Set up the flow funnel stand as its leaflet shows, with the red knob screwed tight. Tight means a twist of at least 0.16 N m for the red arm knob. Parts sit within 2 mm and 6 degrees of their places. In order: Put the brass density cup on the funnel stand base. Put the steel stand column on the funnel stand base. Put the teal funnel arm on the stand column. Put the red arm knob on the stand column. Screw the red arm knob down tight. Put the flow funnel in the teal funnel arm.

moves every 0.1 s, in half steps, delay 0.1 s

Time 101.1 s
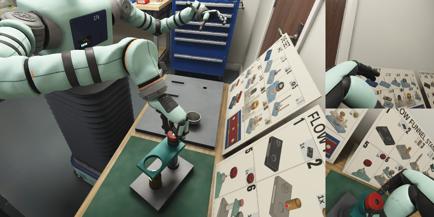C539 R505585330499600501558501419014t512521604i513558606m506537555e419541328 L552559465480539410417542536081t513510603i518411604m503411605e489586553

R500498500497610500500
R499498499496604501500t503510498i501489497m500501498
R497496500496564501500
R497496500499524501500
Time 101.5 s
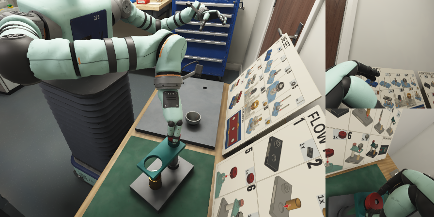C539 R506585330500600500494500400014t512520604i513558605m506537553e434536336 L552559465480539410417542536081t513510603i518411604m503411605e489586553

Rt502509498i501491498
Rt501505499i500495499
R497496500t501504499i500496499m500500502
Rt501503499i500497499m500500501
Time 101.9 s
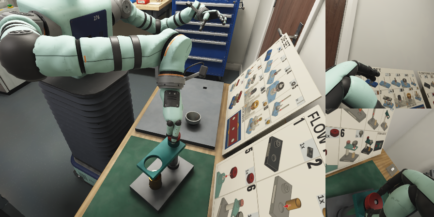C539 R506585330499600500491500400016t513519604i512558605m506538554e435536337 L552559465480539410417542536081t513510603i518411604m503411605e489586553

R497494500t500501500i500499500m500500499
R497494500500484500500t500499500i501500500m500500499
R497496500500448500500t500499500i500501500
R497498500501420499500t500498500i500502500e442524465
R496498499501410499500t500498500i500503500
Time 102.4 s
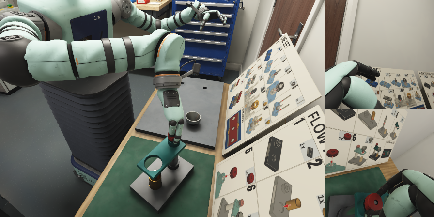C539 R506585330499600500525500403018t513518604i512560606m506538553e427538332 L552559465480539410417542536081t513510603i518411604m503411605e489586553

R496498499501408499500t500495500i500505500m500499503
R497498500501406499500t500497500m500499506
R499496501501406499500i500502500m500498506
R497496500501408499500m500500505
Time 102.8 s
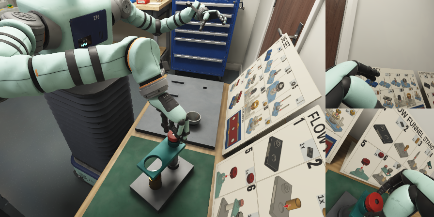C539 R506585330498600500582501443023t513514604i512565606m506536558e414543326 L552559465480539410417542536081t513510603i518411604m503411605e489586553

R499496499500422497500m500500504
R499496499501458496500
R499498499501488499500m500500502
hold
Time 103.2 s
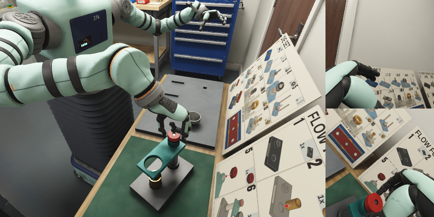C539 R506585330500600499597500475023t513514604i513564606m506536561e410545325 L552559465480539410417542536081t513510603i518411604m503411605e489586553

R499496501
Rt500505500i500494500
Rt500510500i500489500
R496498501501514499500t500502500i500497500
R497498503501550501500t501506499i501494498m500500499
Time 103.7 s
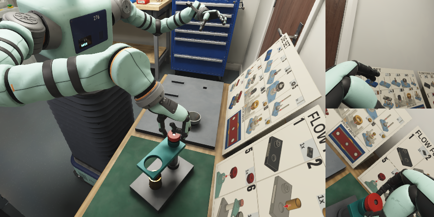C539 R506585330500600500596500474016t512519605i512559606m506536562e410545325 L552559465480539410417542536081t513510603i518411604m503411605e489586553

R499498501501580501500t502509498i502490497m500500497
R500498503500592500500t502511498i502489497
R499498501497594500500t502511498m500500497
R499496501497594500500i501489498m500500497
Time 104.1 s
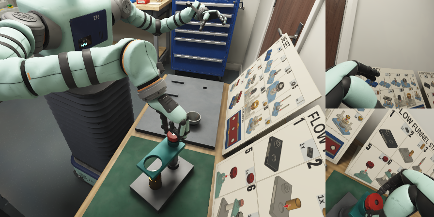C539 R506585330500600501566501425015t512519604i514559605m506536559e419542328 L552559465480539410417542536081t513510603i518411604m503411605e489586553

R499496501499594501500
R497498500499592501500m500500497
R497496500496578501500
R499496501497544500500
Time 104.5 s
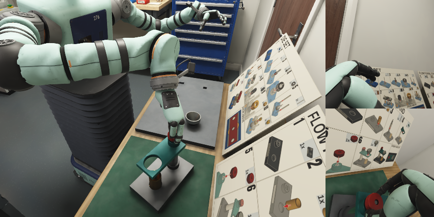C539 R506585330500600501504501400015t513519604i514558605m506536556e433536336 L552559465480539410417542536081t513510603i518411604m503411605e489586553

Rm500500498
hold
hold
R497496500t502506499i500494499
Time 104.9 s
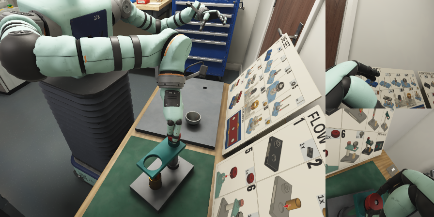C539 R506585330500600500492500400015t512519604i514558606m506536554e435536337 L552559465480539410417542536081t513510603i518411604m503411605e489586553

R497494500t500501500i500499500m500500501
Rt500499500i500501500
Rt500498500i500501500
Rt500498500i500502500
Rt500498500i500503500
Rt500498500
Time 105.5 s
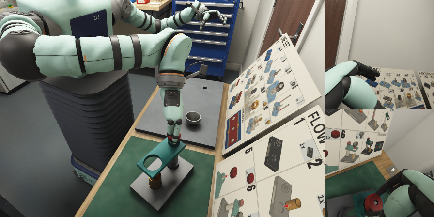C539 R506584330500600500492500400019t511517605i513561606m506536555e435535337 L552559465480539410417542536081t513510603i518411604m503411605e489586553

Rm500500502
Rt501506500i499493500m499500508
Ri499493500
Ri499493499
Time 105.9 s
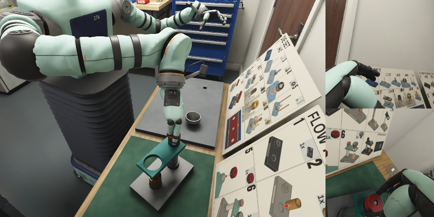C539 R506584330500600500492500400018t512518605i513560606m505536559e435536337 L552559465480539410417542536081t513510603i518411604m503411605e489586553

Rt501504499i500494498
Rt502510498i502488497m500501499
Rt502516496i503483495m501500497
Rt502512497i502487497
Rt501509498i501490498m500500497
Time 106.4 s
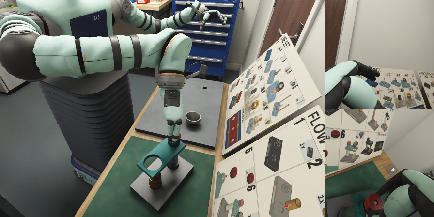C539 R506584330500600500492500400015t512519604i513558605m506536560e434536337 L552559465480539410417542536081t513510603i518411604m503411605e489586553

Rt502511497i501489497m500500497
Rt502513497i501487496
Ri501486496m500500497
Rt502514497
Rt502516496i502484495m500500497
Rt502517496i502483495
hold
Rt503517496m500501499
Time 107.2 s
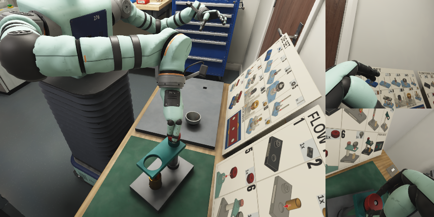C539 R506584330500600500492500400015t511519604i512558605m505537554e434536337 L552559465480539410417542536081t513510603i518411604m503411605e489586553

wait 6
R496496501
R496494501
hold
hold
Rt501516496i502485496
Rt500501499i500499499m500500501
Rt500495500i501505500m500500502
Rt496496500i504504500m500500503
Rt490499500i511500500
